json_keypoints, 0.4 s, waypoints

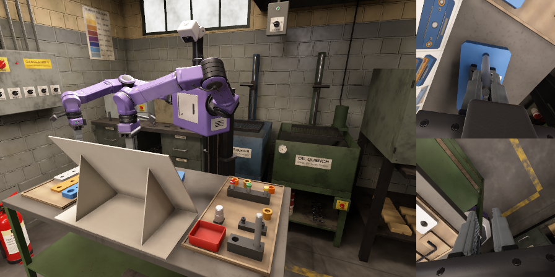R 628 -283 101, -1 0 -100, 4 -100 0, 23. L 506 157 139, 0 0 -100, -68 -73 0, 15. Base. Camera 785 988 453, -60 -74 -30, -78 63 -1
{"right": {"points": [629.5, -282.6, 220.8, 627.3, -261.3, 100.8, 629.2, -303.9, 100.8]}, "left": {"points": [505.9, 157.3, 259.3, 493.5, 144.1, 139.3, 517.6, 169.9, 139.2]}, "base": [0.0, 0.0, 0.000]}

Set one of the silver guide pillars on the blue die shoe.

{"right": {"points": [629.1, -282.8, 221.0, 626.9, -261.5, 101.0, 628.8, -304.2, 101.0]}, "left": {"points": [505.8, 156.8, 249.3, 498.6, 149.8, 129.3, 512.5, 164.2, 129.3]}, "base": [-0.1, 0.0, -0.001]}
